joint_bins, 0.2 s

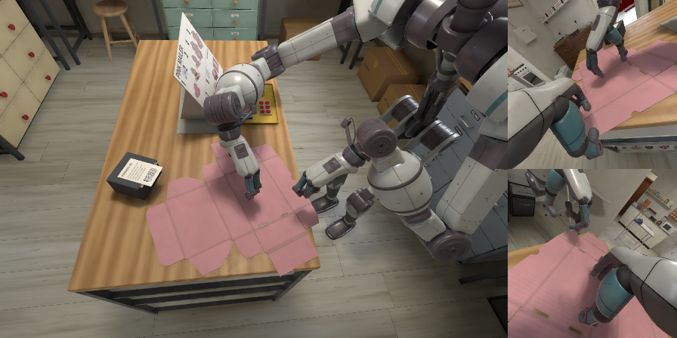R joints 71 33 -47 99 79 -80 -42, 677 -44 873, 0 0 -100, 0 100 0, 83, tips 21 7 154, 30 110 155, 6 110 154. L joints 37 24 -32 142 5 -108 41, 507 90 892, 1 0 -100, -100 0 -1, 26, tips 24 -26 134, 25 -90 135, 8 -54 93. Torso joints 459. Base. Camera 885 335 1574, -30 -48 -83, -89 45 6

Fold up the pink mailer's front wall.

127 128 128 127 127 129 127 178 128 128 128 128 128 128 128 128 128 119 137 129 128 129 150 123 58 128 128 128 128 128 128 128 128 128 128 128 128 128
